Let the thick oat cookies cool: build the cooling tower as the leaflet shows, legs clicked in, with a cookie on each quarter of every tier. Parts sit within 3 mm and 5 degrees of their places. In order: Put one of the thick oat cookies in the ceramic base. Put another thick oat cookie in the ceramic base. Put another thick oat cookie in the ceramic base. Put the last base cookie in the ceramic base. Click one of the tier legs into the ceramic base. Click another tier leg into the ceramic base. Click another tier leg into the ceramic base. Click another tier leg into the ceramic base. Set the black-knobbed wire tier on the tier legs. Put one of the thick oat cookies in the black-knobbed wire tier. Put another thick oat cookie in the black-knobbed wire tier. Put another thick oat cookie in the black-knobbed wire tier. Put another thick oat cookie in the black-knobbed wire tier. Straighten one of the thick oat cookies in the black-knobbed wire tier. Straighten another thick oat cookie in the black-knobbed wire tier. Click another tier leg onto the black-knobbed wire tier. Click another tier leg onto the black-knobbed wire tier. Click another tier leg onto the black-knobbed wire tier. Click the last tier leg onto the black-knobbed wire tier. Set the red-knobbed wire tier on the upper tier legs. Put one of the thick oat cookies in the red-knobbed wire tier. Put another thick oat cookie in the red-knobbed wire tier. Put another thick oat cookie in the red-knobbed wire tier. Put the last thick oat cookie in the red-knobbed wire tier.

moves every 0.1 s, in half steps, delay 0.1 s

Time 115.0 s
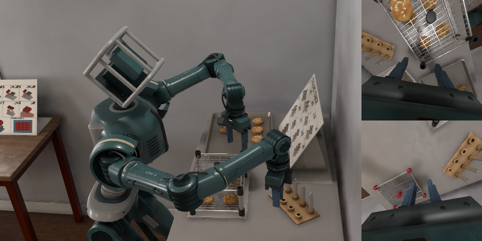C528 R549734537500600500543500590029e482693507 L529733626500600499442501581067e514682701

L531500587
L533504588
L534512590
L533518588e465516557
L531526587
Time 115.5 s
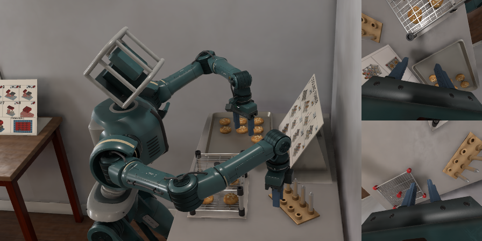C528 R549734537500600500543500590029e482693507 L538734650500600499442501581067e505687719

L530532585
L529542581
L531548579
L530550577
L530550575
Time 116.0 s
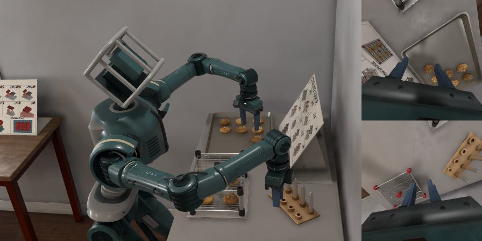C528 R549734537500600500543500590029e482693507 L547745673500600499442500581067e497694730

L529548573e478514520
L527552572
L521558558
L513568542
L506566523
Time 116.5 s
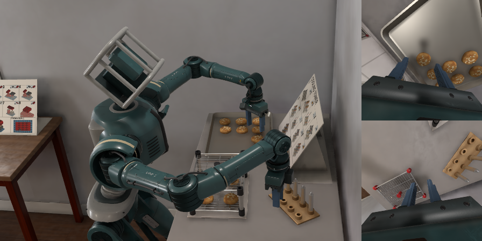C528 R549734537500600500543500590029e482693507 L554760691499600499442500581067e493700734

L500560508
L501548502
L500538500
L500526500
L501516502
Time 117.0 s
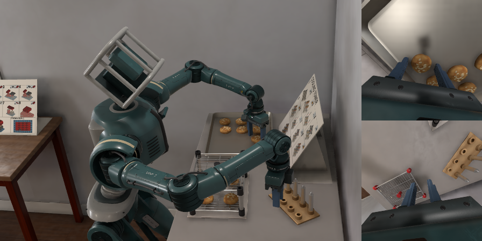C528 R549734537500600500543500590029e482693507 L554774693500600499442500581067e493704734

L501508502
hold
L500502500500500500497
hold
hold
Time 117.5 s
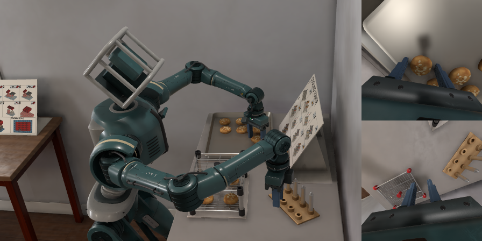C528 R549734537500600500543500590029e482693507 L555776693500600499442500581064e493704734

L500502500500500500497
hold
L500502500500500500497
hold
L500502500500500500497
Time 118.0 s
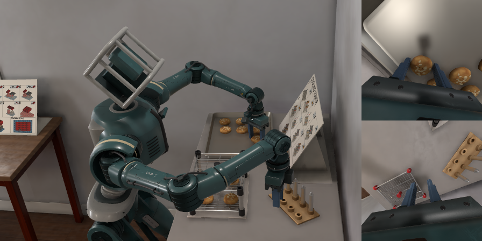C528 R549734537500600500543500590029e482693507 L555776693500600499442500581058e493704734

hold
L500502500500500500497
hold
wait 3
L500492500
L500478500
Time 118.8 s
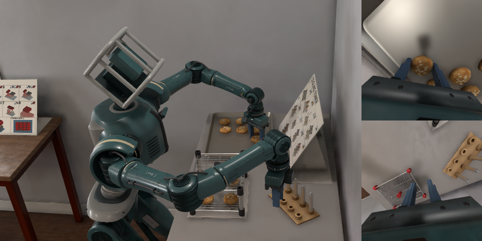C528 R549734537500600500543500590029e482693507 L555776693500600500442500581053e493704734

L499454498
L496438491e497476503
L487430474500500500497
L476432457500500500496
L469438444500500500509
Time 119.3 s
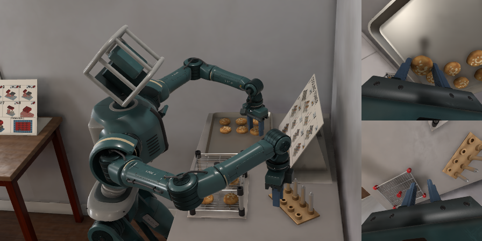C528 R549734537500600500543500590029e482692507 L552761689500600499442501581053e493698734

L463444437
L460448434
L460446434e516474483
L461448436
L461450436
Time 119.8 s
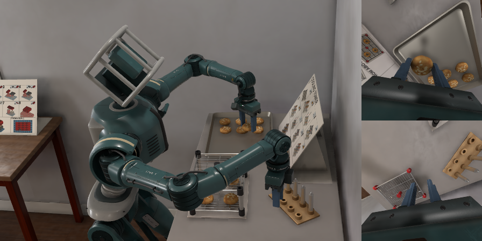C528 R549734537500600500543500590029e482693507 L542745672501600500442501581053e496693731

L458454433
L455460429
L454466425
L453476423e530472455
L453484421
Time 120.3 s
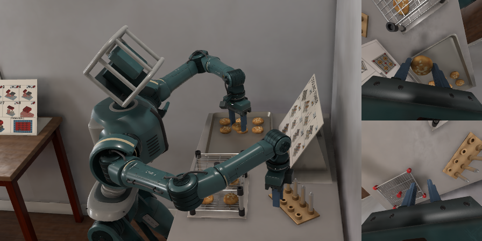C528 R549734537500600500543500590029e482693507 L530734653500600500442501581053e504686721

L455492421
L454496419
L452500420
L452502420e531480430
L454502419
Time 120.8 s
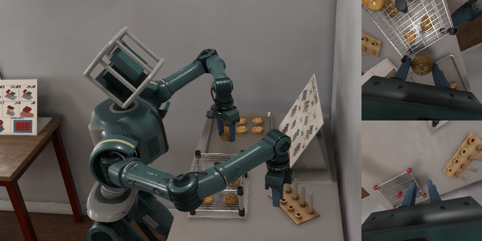C528 R549734537500600500543500590029e482693507 L516733631500600500442500581053e513681703

L454500419
L454500419
L452498420e513482414
L453500421
L456500425
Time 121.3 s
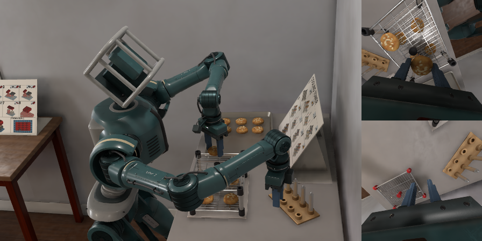C528 R549734537500600500543500590029e482693507 L503733608500600500442500581053e518676679

L458502428
L466518443
L477534459
L489544480e502514475
L495544495
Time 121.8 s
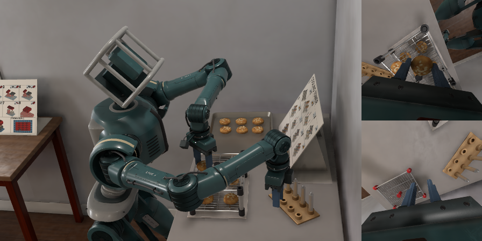C528 R549734537500600500543500590029e482693507 L494738593500600500442500581053e518677663

L498540501
L500532500
L502520499
L502512499
hold
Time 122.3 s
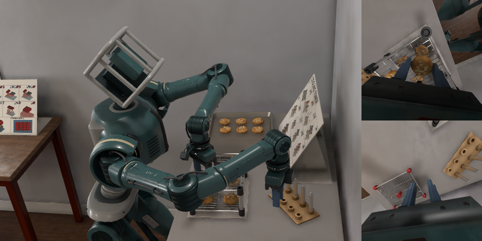C528 R549734537500600500543500590029e482693507 L494746593500600499442501581053e519681663

hold
hold
L500500500500500500515
hold
hold
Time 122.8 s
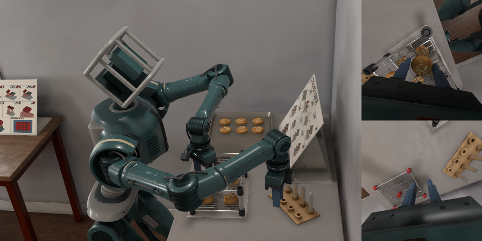C528 R549734537500600500543500590029e482693507 L494747593500600499442501581064e519681663

hold
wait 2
L500492500
L499480498
L500462500
L501448504
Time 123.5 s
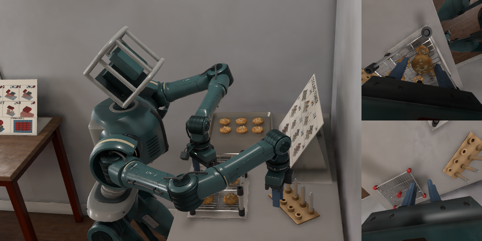C528 R549734537500600500543500590029e482693507 L494744592500600499442501581068e518679663

L510444524
L516450545
L524468566
L531488581
L535498588e492506597
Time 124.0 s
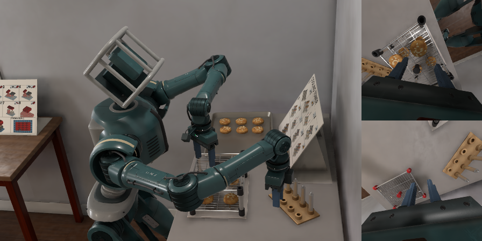C528 R549734537500600500543500590029e482693507 L498732604500600499442501581068e517676679

L533500588
L533500586
L533500586
L533500588
L532502589
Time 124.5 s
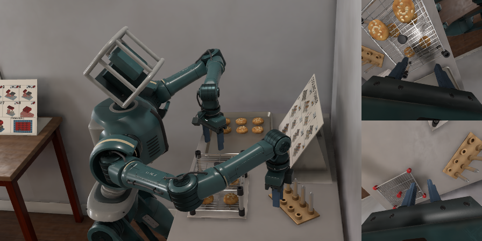C528 R549734537500600500543500590029e482693507 L508732628500600499442501581068e512680706

L532502589e458518583
L531504587
L532508589
L532514591
L531518587
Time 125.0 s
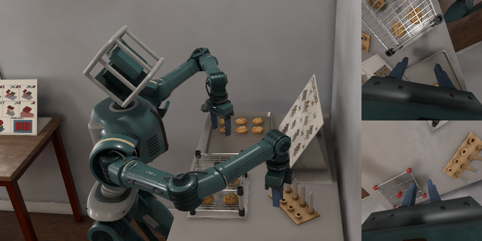C528 R549734537500600500543500590029e482693507 L517733653500600499442501581068e498688728

L530524585
L530530583
L532534583
L531536581
L533536580
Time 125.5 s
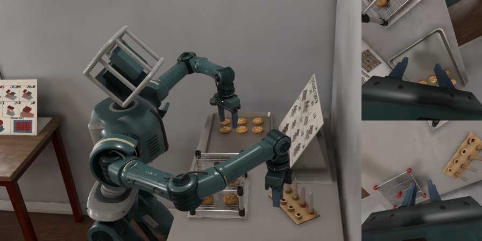C528 R549734537500600500543500590029e482693507 L525741676500600499442501581068e484696740

L533536580
L531534581
L529534581
L530534583
L528536584
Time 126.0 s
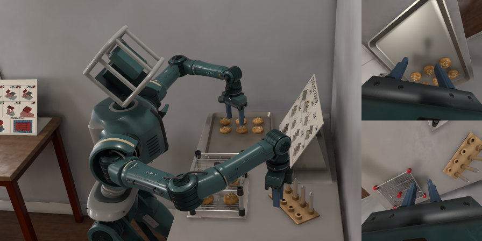C528 R549734537500600500543500590029e482693507 L534751699500600499442501581068e474700745

L528540577
L522550562
L516560545
L509560525
L503556510
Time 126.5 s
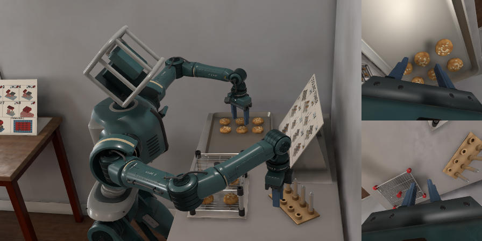C528 R549734537500600500543500590029e482693507 L540765716500600499442501581068e472702746

L502546501
L502536499
L501524498
L499514498
L500506500
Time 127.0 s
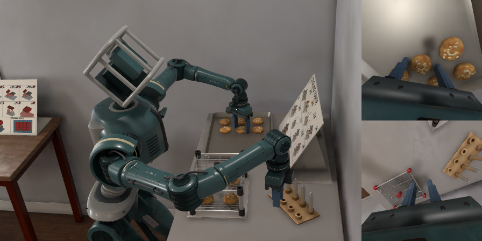C528 R549734537500600500543500590029e482693507 L541775716500600499442501581068e473704745

L500502500
hold
L500500500500500500497
L500500500500500500496
L500500500500500500509
L500500500500500500497
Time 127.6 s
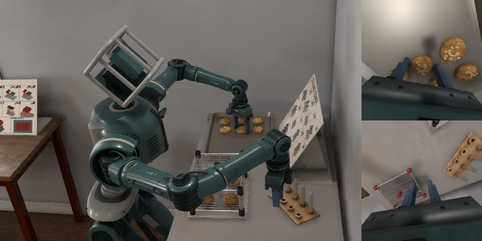C528 R549734537500600500543500590029e482693507 L541775716500600499442501581065e473704745

L500500500500500500497
hold
L500500500500500500497
hold
L500500500500500500497
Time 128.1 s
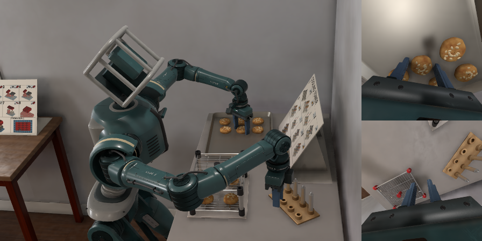C528 R549734537500600500543500590029e482693507 L541775716500600499442501581061e473704745

hold
L500500500500500500497
hold
L500500500500500500497
hold
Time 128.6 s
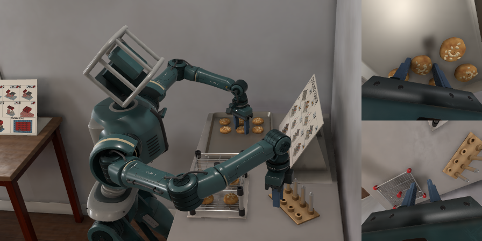C528 R549734537500600500543500590029e482693507 L541775716500600499442501581053e473704745

L500500500500500500497
hold
hold
L500500500500500500496
L500500500500500500509
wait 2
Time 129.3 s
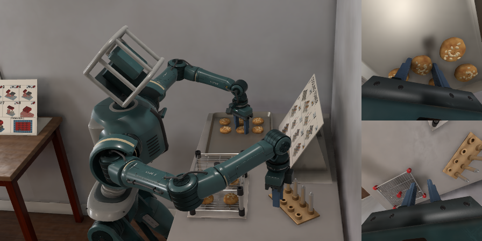C528 R549734537500600500543500590029e482693507 L541775716500600499442501581052e473704745

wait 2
L500490500
L499478498
L499458496
L496442491
L494436469
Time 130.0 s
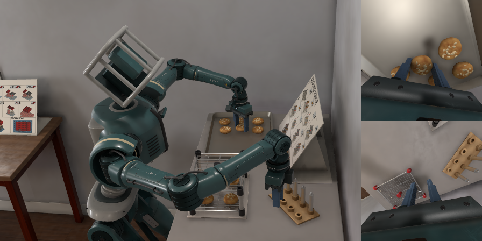C528 R549734537500600500543500590029e482693507 L541769715500600499442501581052e472703746

L492440446
L490450430
L486458421
L483464418
L481464418
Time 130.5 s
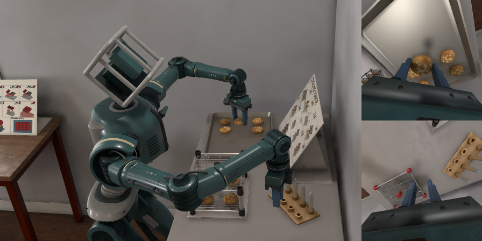C528 R549734537500600500543500590029e482693507 L537754698500600500442500581052e478701743

L481464418
L483464420e545482474
L483464418
L483466418
L483468418
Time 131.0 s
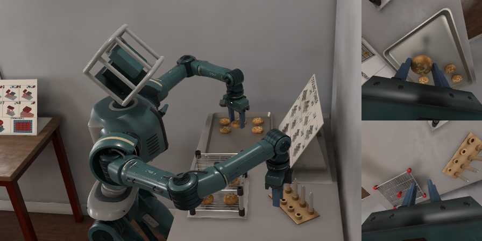C528 R549734537500600500543500590029e482692507 L532744676500600500442500581052e491697736

L486468417e552478455
L486472415
L483478411
L483484409
L483490411e549482434
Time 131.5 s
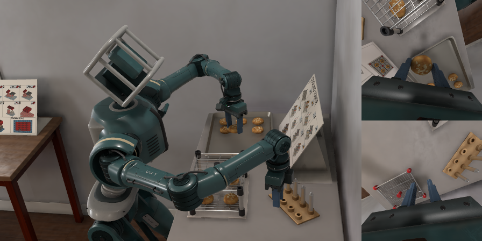C528 R549734537500600500543500590029e482692507 L527737652500600500442500581052e506692720

L481494412
L481496410
L484498413
L485502419
L488510429e523492436
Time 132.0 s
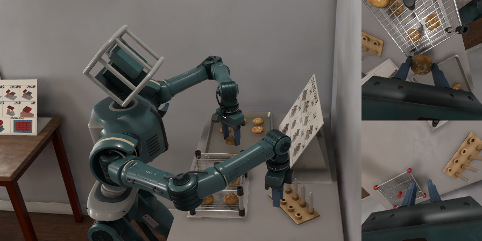C528 R549734537500600500543500590029e482692507 L522736628500600500442500581052e517689700

L489520441
L492530461
L495536481
L498536494
L500530500
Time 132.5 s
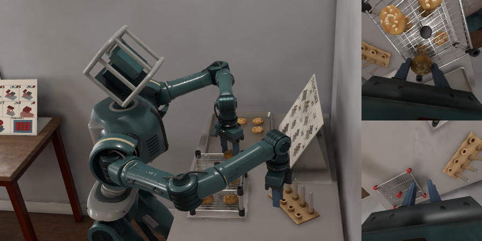C528 R549734537500600500543500590029e482692507 L520743616500600500442500581052e520691691

L502520499
L500512500
L500506500
hold
hold
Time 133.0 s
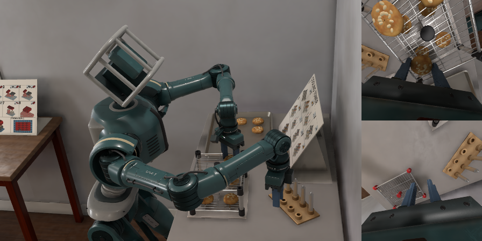C528 R549734537500600500543500590029e482692507 L520747616500600499442501581052e520693691

hold
L500500500500500500516
hold
hold
hold
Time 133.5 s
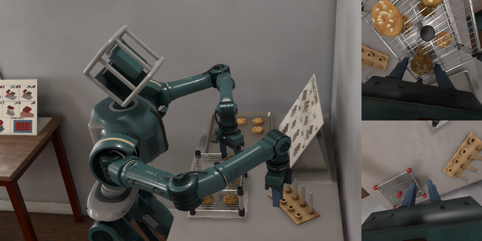C528 R549734537500600500543500590029e482692507 L520747616500600499442501581068e520693691

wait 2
L500492500
L500480500
L500464500
L500452506
L500454533
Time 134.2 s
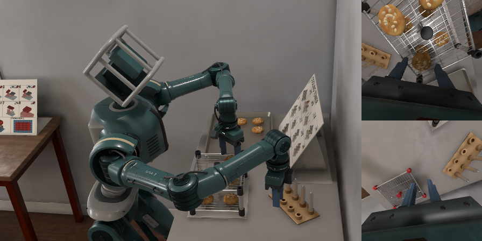C528 R549734537500600500543500590029e482692507 L520740617500600499442501581068e519690692

L500464562
L501482582
L501496591
L500500593
L500500593e449506583
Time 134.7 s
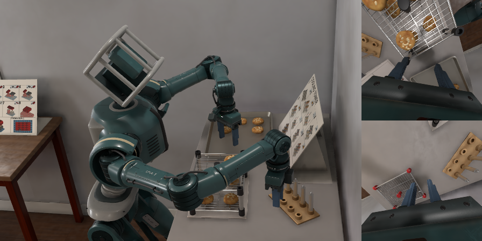C528 R549734537500600500543500590029e482692507 L520735639500600499442501581068e511690713

L500506593
L500510593
L500514593
L501520593
L503524590
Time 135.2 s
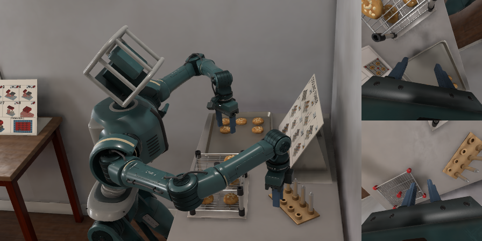C528 R549734537500600500543500590029e482693507 L521738664500600499442501581068e493695734

L502528586
L500532589
L499534591
L500532589
L502530588
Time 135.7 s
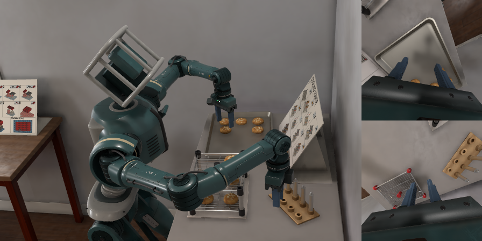C528 R549734537500600500543500590029e482693507 L521747689500600499442501581068e472700746

L502530588
L502530588
L502534586
L501538582
L501548566
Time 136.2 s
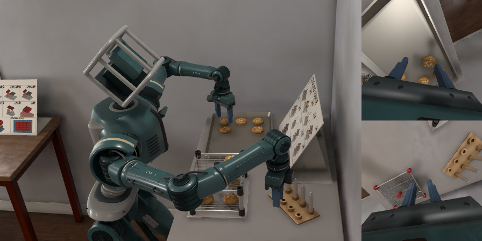C528 R549734537500600500543500590029e482693507 L522756713500600499442501581068e456701750

L501558545
L502562522
L502558508
L501548502
L500538500
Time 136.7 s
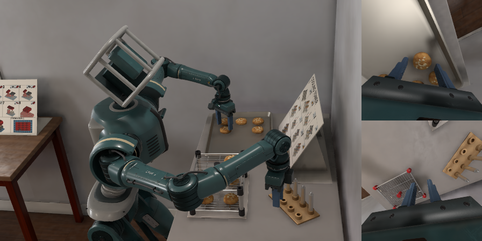C528 R549734537500600500543500590029e482693507 L522772719500600499442500581068e455701750

L500524500
L500514500
L500506500
L500502500
hold
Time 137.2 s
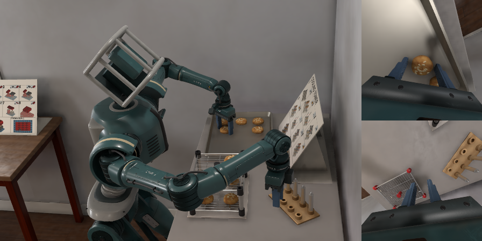C528 R549734537500600500543500590029e482693507 L522776719500600499442501581068e456701750

L500500500500500500497
L500500500500500500496
hold
L500500500500500500497
hold
L500500500500500500497
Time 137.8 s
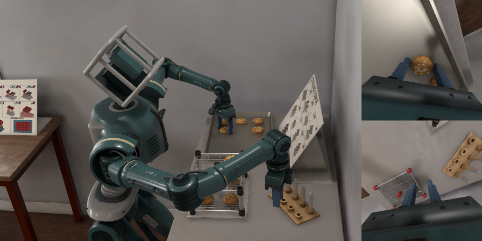C528 R549734537500600500543500590029e482693507 L522776719500600499442501581061e456701750

hold
L500500500500500500497
hold
L500500500500500500497
hold
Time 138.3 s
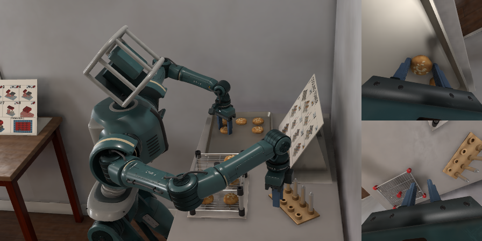C528 R549734537500600500543500590029e482693507 L522776719500600499442501581053e456701750

L500500500500500500497
hold
hold
L500500500500500500496
L500500500500500500509
hold
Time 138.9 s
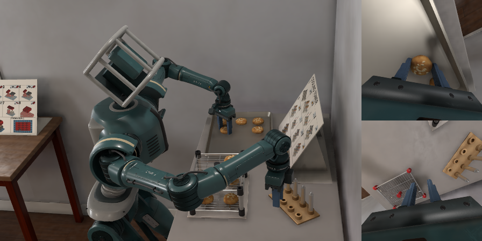C528 R549734537500600500543500590029e482693507 L522776719500600499442501581052e456701750

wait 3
L502490499
L501478498
L499458496
L497440490
L492432469
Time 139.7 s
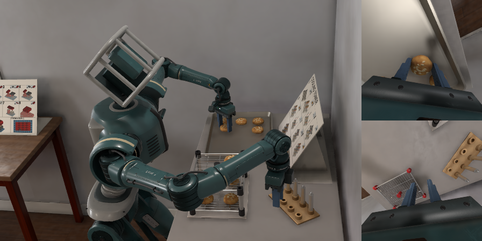C528 R549734537500600500543500590029e482693507 L522769719500600499442501581052e454701750

L486438446
L484448432
L482458424
L483466418
L482468414
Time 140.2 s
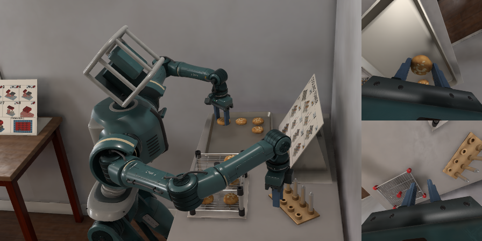C528 R549734537500600500543500590029e482693507 L518754702500600500442500581052e461701749

L482470416
L483470418
L483468418
L483466418e572486469
L480466416
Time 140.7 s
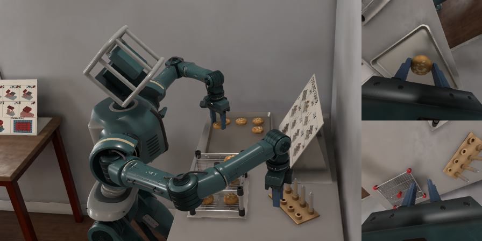C528 R549734537500600500543500590029e482692507 L513745679500600500442500581052e479700743

L480466414
L480472416e577482447
L480476414
L480482414
L480488414
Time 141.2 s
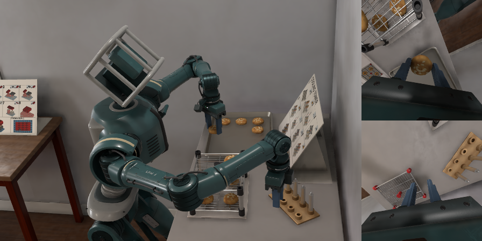C528 R549734537500600500543500590029e482693507 L507737655500600500442500581052e501695726

L481496412
L481500410e559480410
L481500412
L483500418
L485510427
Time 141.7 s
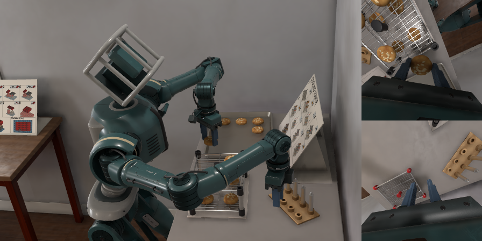C528 R549734537500600500543500590029e482692507 L501736631500600500442500581052e516691702

L489518441
L492530463
L495536483
L497536495
L498530499
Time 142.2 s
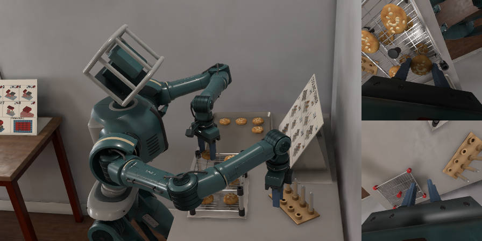C528 R549734537500600500543500590029e482692507 L499743620500600500442500581052e520694692

L500518500
L501510502
L501506502
L500502500
hold
